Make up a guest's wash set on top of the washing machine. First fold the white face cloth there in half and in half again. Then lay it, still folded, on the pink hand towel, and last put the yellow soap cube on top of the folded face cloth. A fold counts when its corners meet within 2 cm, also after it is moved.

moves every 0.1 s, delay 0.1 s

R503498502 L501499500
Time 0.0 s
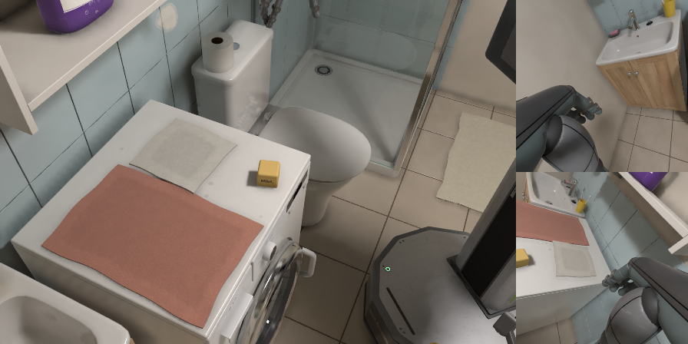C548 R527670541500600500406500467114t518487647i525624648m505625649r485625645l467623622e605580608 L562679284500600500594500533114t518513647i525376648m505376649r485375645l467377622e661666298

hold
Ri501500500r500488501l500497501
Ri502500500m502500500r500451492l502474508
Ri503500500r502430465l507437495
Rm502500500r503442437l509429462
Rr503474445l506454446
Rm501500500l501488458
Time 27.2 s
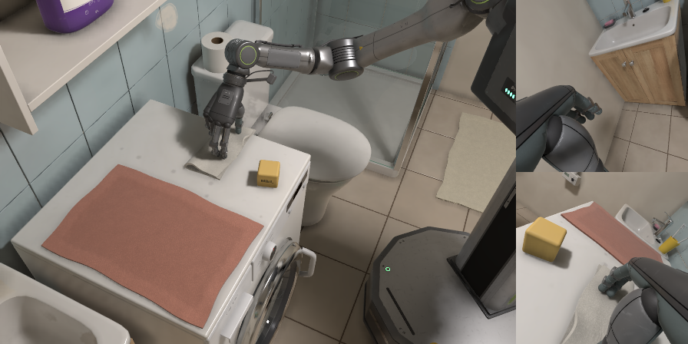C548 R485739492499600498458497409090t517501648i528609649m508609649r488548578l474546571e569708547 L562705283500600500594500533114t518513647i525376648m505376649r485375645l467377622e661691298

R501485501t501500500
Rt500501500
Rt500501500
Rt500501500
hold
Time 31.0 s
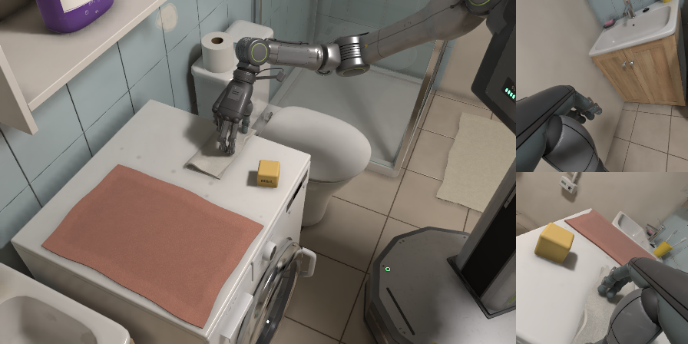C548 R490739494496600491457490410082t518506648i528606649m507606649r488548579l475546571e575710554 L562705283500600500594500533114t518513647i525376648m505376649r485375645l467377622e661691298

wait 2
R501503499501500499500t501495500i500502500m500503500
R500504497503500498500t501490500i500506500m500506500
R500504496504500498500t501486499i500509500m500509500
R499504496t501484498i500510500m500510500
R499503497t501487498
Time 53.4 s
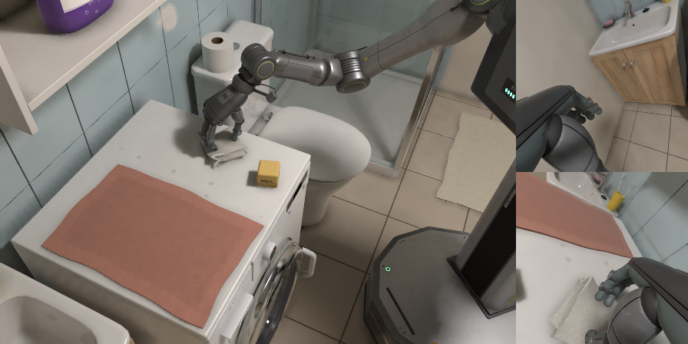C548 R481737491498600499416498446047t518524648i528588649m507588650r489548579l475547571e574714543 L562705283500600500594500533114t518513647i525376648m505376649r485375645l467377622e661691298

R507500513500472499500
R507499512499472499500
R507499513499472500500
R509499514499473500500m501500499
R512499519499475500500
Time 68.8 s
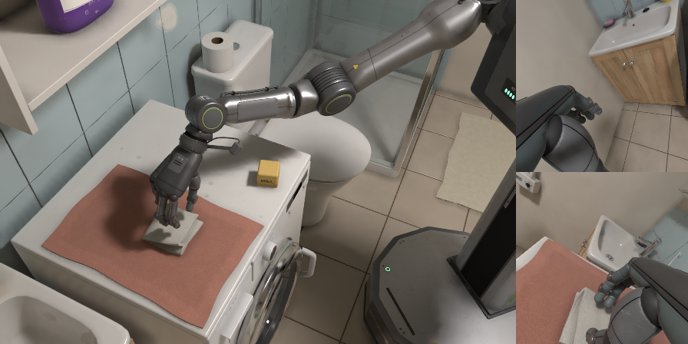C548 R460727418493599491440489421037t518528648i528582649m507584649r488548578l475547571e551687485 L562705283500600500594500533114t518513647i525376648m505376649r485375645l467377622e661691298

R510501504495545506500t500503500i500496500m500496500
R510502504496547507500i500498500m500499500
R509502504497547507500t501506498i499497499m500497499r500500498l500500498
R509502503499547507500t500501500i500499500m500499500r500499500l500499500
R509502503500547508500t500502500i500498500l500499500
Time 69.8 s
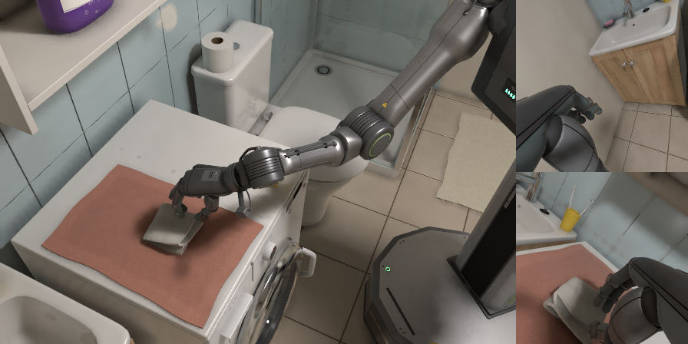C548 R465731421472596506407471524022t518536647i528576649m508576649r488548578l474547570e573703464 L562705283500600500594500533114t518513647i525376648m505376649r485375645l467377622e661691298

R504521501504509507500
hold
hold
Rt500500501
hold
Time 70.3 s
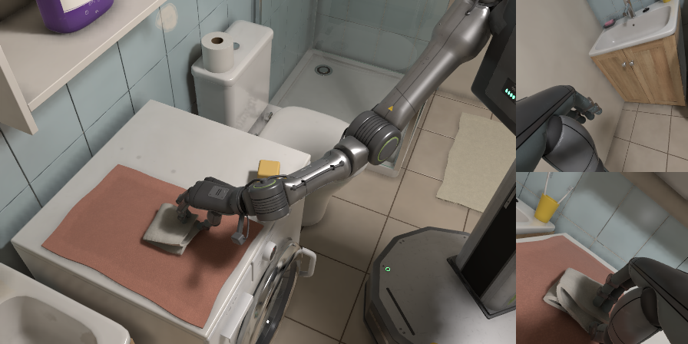C548 R466738421465592515416462538023t518536647i528576649m508576649r488548579l474547570e575701459 L562705283500600500594500533114t518513647i525376648m505376649r485375645l467377622e661691298

hold
R501501501500495500500t499500500i500499500m500499500
R502502501501490501500t500501500
R502502501501486503500t500505499i500497499m500497499r500500499
R502501501501486504500t501510497i500495498m500495498r500500497l501500497
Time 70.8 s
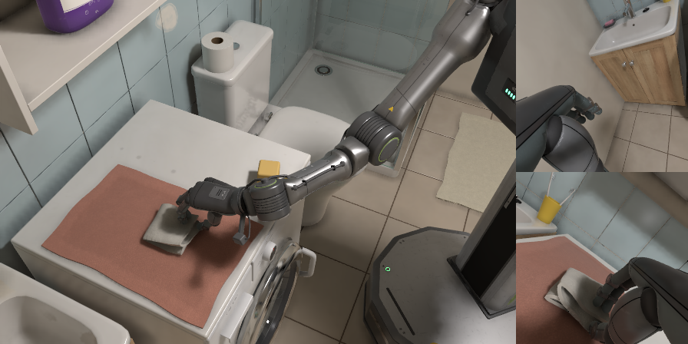C548 R466738421464592514414462535021t518537648i528576649m508576649r488548579l474547570e576703459 L562705283500600500594500533114t518513647i525376648m505376649r485375645l467377622e661691298

R502501501501489504500t501511497i499494498m499494498r500500496
R502500501l501501497
R502497501m500498499r500500496l501501497
R501492501500499500500i500496499
R500485501499500498500m500498499r500500497l500500497
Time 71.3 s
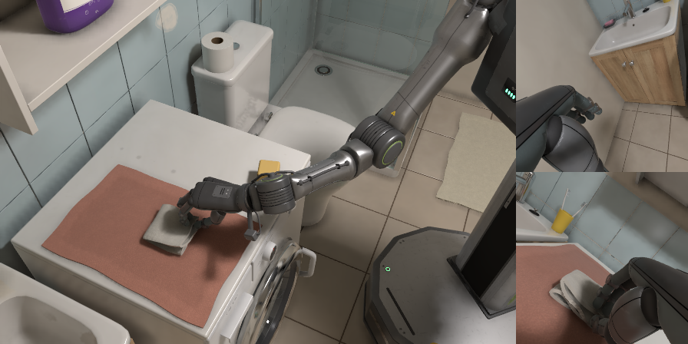C548 R466738420459591511412458523009t519546646i527573648m507571648r489548574l475548567e580709463 L562705283500600500594500533114t518513647i525376648m505376649r485375645l467377622e661691298

R499479502499500496500t500504499r500501497l500500497
R493475504497500491500m500498500r500501497
R489476506496500488500t500502500r499501497l500501497
R489482507497500489500t499500500i500498500r499501497
Rt499498501i500499501m500501501
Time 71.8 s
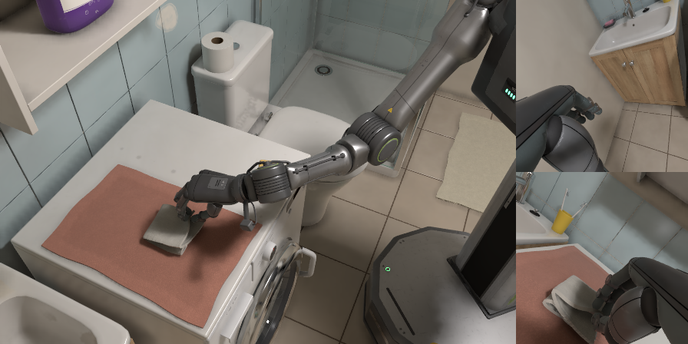C548 R465732421466593509410464524003t519549645i528570648m507569647r489548569l475548562e576705463 L562705283500600500594500533114t518513647i525376648m505376649r485375645l467377622e661691298

Rt499496501i500500501r500502499l500501500
Rr500501501l500500502
Rt500497501r500500503l501499503
Rt500493502i500503501m500503501r500498506l501498505
Rr500499505l500499504
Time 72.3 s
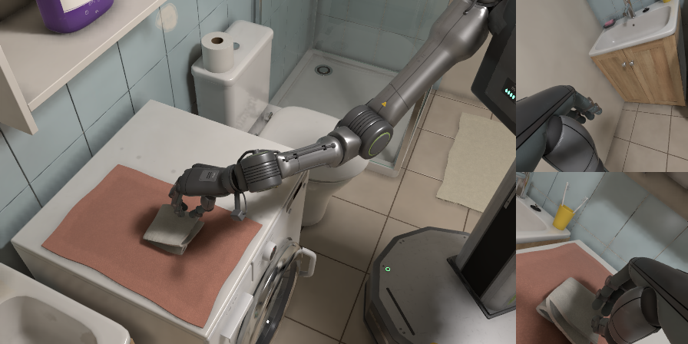C548 R464729422472596507407471524007t518545646i528570649m507570648r488550569l474549563e572702464 L562705283500600500594500533114t518513647i525376648m505376649r485375645l467377622e661691298

Rl500499503
Rr500500502l500500502
Rr500500502l500500502
R505495504t500497500i500503500m500503500r500500502l500500502
R509491508t500493500i500507500m500507500r500500502l500500502
R515485513500499500500t500490500i500510500m500510500r500500502l501500502
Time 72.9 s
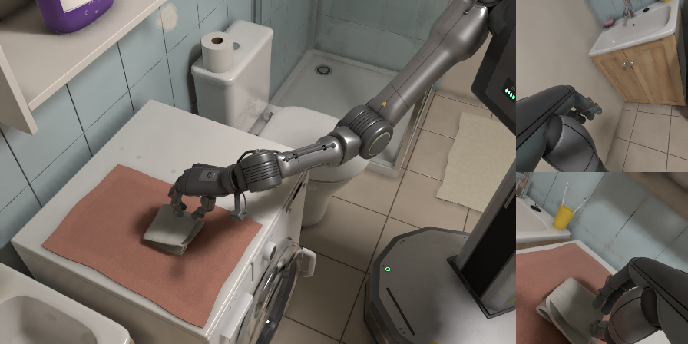C548 R464729422471596507407470524017t518538648i528573649m507573649r488548575l474547568e572702464 L562705283500600500594500533114t518513647i525376648m505376649r485375645l467377622e661691298

R521481517500498499500t500489500i500511500m500511500r500500502
R526477521t500489500i500511500m500511500l501499501
R532476526500498499500t500489500i500511500m500511500r500499501
R536477529500498499500t500489500i500511500m500511500
R540480532500497498500t500489500i500511500m500511500
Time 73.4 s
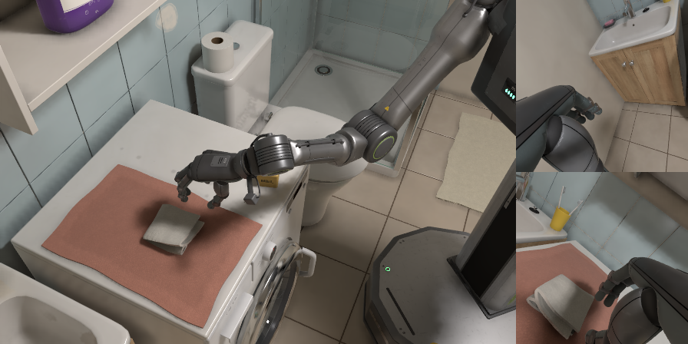C548 R471723428472596507407471522050t518523648i528590649m507590649r488548578l475546571e577709467 L562705283500600500594500533114t518513647i525376648m505376649r485375645l467377622e661691298

R542485534500497498500t500489500i500511500m500510500
R543489536500497498500t500488500i500511500m500510500
R544494536500497498500t500491500i500508500m500509500
R544497536500497498500
R544500536500497498500
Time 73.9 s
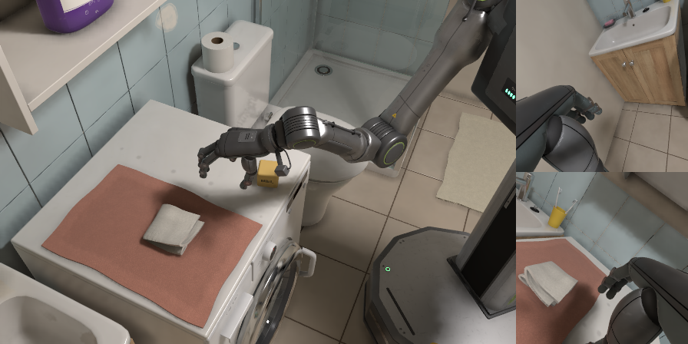C548 R486717440473596505406472519084t518505648i528607650m507606649r488547578l475546571e587719472 L562705283500600500594500533114t518513647i525376648m505376649r485375645l467377622e661691298

R544503536500497498500
R543507535500497498500
R540511533500497498500
R536513529
R531514526500498498500
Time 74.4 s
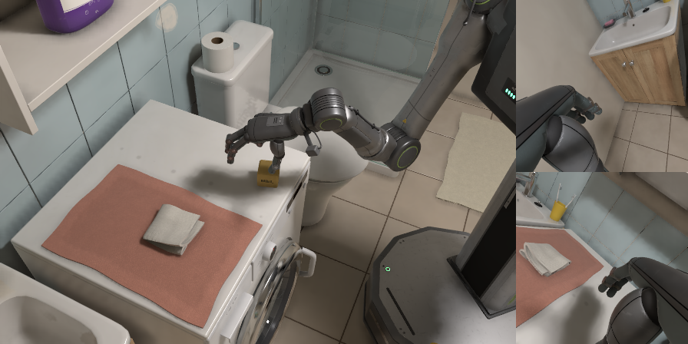C548 R504719454474597503405474514088t518503648i528608650m507609649r488547578l475546571e602731479 L562705283500600500594500533114t518513647i525376648m505376649r485375645l467377622e661691298

R525513521
R520511517
R514507512500499499500
hold
hold
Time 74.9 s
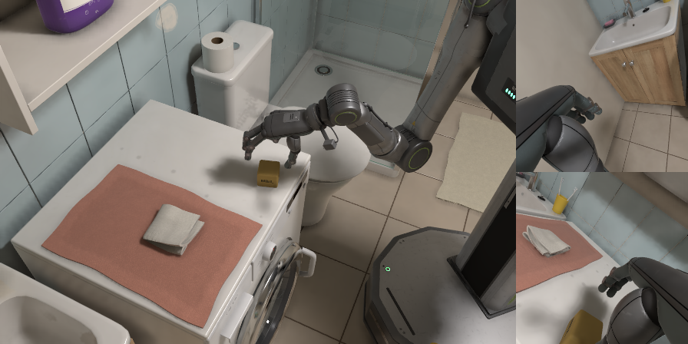C548 R512723460475597503404475513088t518503648i528608650m507609649r488547578l475546571e609734482 L562705283500600500594500533114t518513647i525376648m505376649r485375645l467377622e661691298

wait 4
R500500501
hold
hold
R500500501
hold
hold
R500505501500500499500t500501500i500499500m500497500
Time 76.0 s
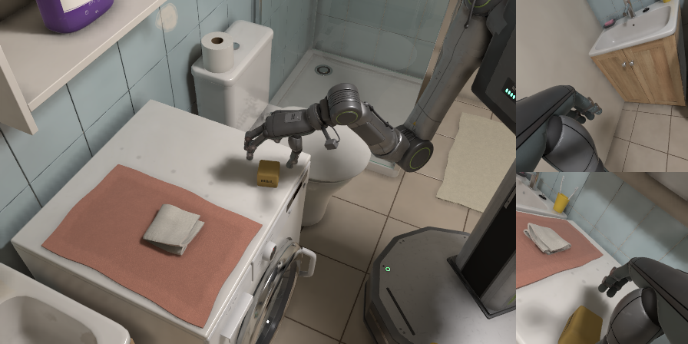C548 R513724461476597503404476512088t518503648i528608650m507609649r488547578l475546571e609735483 L562705283500600500594500533114t518513647i525376648m505376649r485375645l467377622e661691298

R500511501500500497500t500505500i500496500m500494500
R500517502500500496500t500508500i500492500m500491500
R500520502499500495500t500510500i500490500m500490500
R500521502499500495500t500510500i500490500m500489500
R500521501499500495500t500510500i500490500m500489500
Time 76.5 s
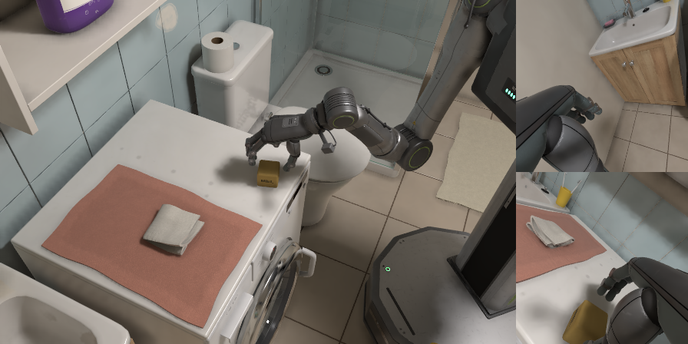C548 R513730461481598503403480512066t518514648i528597650m507596649r488547578l475546571e609735485 L562705283500600500594500533114t518513647i525376648m505376649r485375645l467377622e661691298

R500520501499500495500t500509500i500490500m500489500
R500517501499500495500t500509500i500489500m500493500
R500512502t500499500i500499500m500499500
Rt501509499i500496499m500496499r500501499l500500499
Rt502520496i499491498m500491497r500500497l501500497
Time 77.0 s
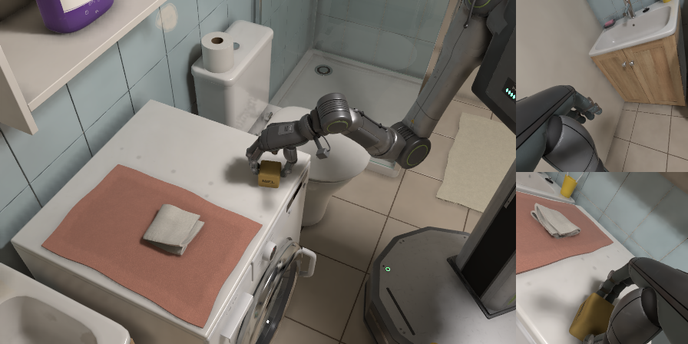C548 R513735461486599502402486513054t518518649i528590650m507590650r488548578l475546571e609736487 L562705283500600500594500533114t518513647i525376648m505376649r485375645l467377622e661691298

R501502501t502527494i499487497m500487496r500500496
Rl501501497
Rt502528494i499485497m499485496r500500497l501501497
Rr500500497l501501497
Rr500500497l500500497
Rr500501497l500500497
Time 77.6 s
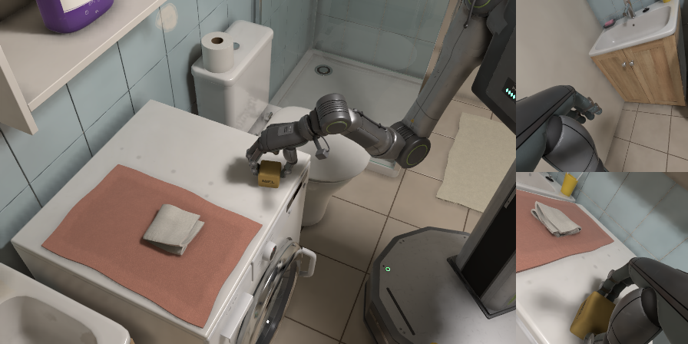C548 R513736461486599502402486513051t518520648i528589649m507589649r489548573l476547566e609736487 L562705283500600500594500533114t518513647i525376648m505376649r485375645l467377622e661691298

R501500501r500501497
R501492501r499501497l500501498
R501483501
R500470501r499501498l500501499
R498459500
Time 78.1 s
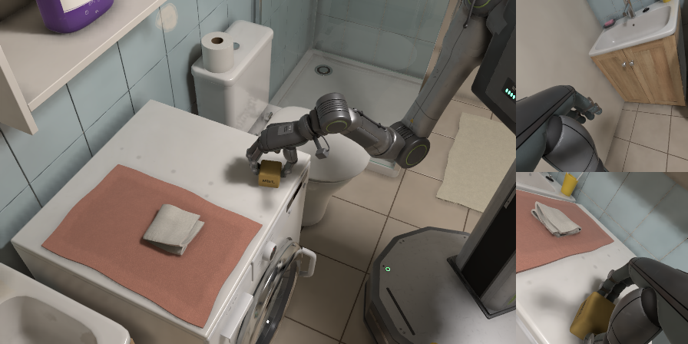C548 R513735461487599502402487513051t518520648i528589649m507588649r488549568l475548562e608736487 L562705283500600500594500533114t518513647i525376648m505376649r485375645l467377622e661691298

R490453493r500502499l500501499
R479453485500501500500
R464463475500503500500
R452475466500504500500
R444486460500505500500
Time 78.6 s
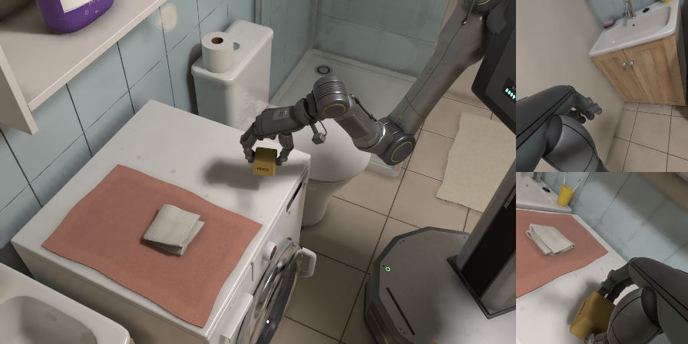C548 R508719457486599502402486514051t518520648i528589649m507588649r488550567l474549561e594729484 L562705283500600500594500533114t518513647i525376648m505376649r485375645l467377622e661691298

R440492457500505500500
R439496457500505501500
R439498457500505501500
R440498458500504502500
R442498458499504502500
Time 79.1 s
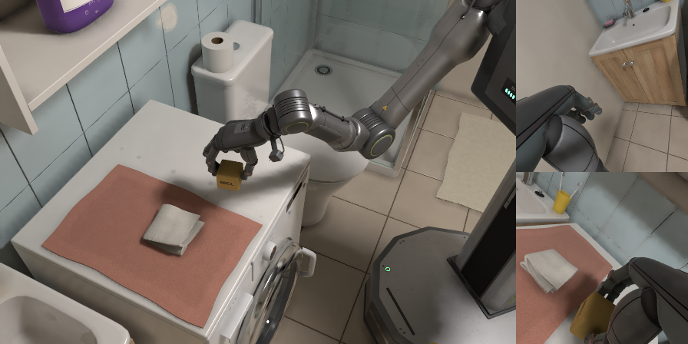C548 R485716441488599504403487520051t518520648i528589649m507588649r488550567l474549561e576713476 L562705283500600500594500533114t518513647i525376648m505376649r485375645l467377622e661691298

R446499461499504501500
R451500464499504501500
R456502468499503501500
R463510471499503502500
R470518474
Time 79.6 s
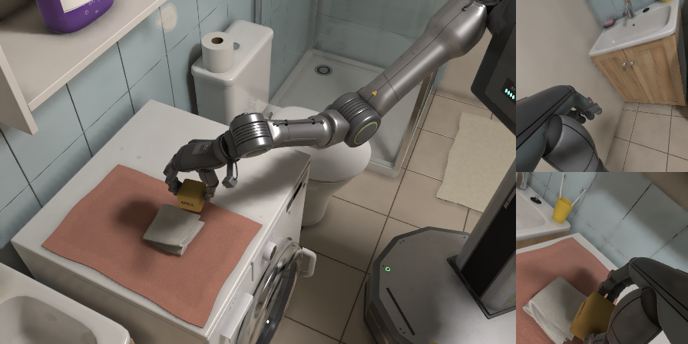C548 R464717426488599505404487525051t518520648i528589649m507588649r488550567l474549561e562693467 L562705283500600500594500533114t518513647i525376648m505376649r485375645l467377622e661691298

R480526479
R488529483
R494527488499500501500
R497522492
R499513495
